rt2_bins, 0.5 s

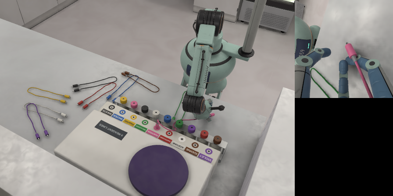R 416 177 22, -64 7 -76, 76 -10 -64, 19, tips 0 -39 150, 8 8 144, 1 -1 136. Base. Camera 1360 392 1027, -62 -35 -70, -50 86 1

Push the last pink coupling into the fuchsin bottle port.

0 128 127 140 128 128 128 218 128 126 128 143 137 136 115 131 132 128 128 128
